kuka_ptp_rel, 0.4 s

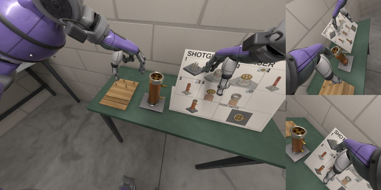R joints 126 55 -80 125 -108 80 -124, 487 -131 232, 0 0 -100, 97 26 0, 96, tips 15 -12 123, 21 106 124, 4 106 125, -13 107 122. L joints 101 63 -47 129 88 -80 19, 428 151 239, 0 -1 -100, -71 70 -1, 78, tips 15 0 125, 24 -93 125, 6 -93 125, -10 -41 66. Torso joints 394. Head 17 50. Camera 172 23 450, 62 19 -76, 29 -96 0

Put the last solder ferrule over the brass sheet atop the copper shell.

END
